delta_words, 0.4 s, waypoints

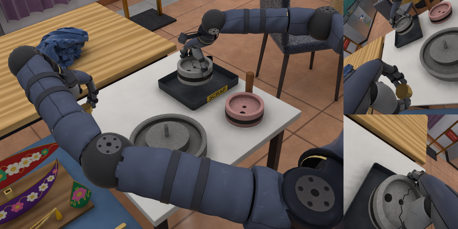R 30 684 1052, 4 100 -7, -51 8 86, 96, tips 15 -10 122, 21 120 113, 4 121 115, -12 117 115, -28 115 95. L -273 574 729, 0 100 0, -49 0 -87, 25, tips 15 -25 124, 24 -65 125, 6 -66 125, -10 -43 56, -22 -42 51. Camera 785, -5 65 76, 100 8 0

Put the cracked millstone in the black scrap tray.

R right 5 down 8 away 14 tipaway 1t500536502i499481507m500486503r501492503l500501499 L right 1 up 1 near 2 tipaway 0 close 15t502481495i499512496m500508497r500500500l500500500
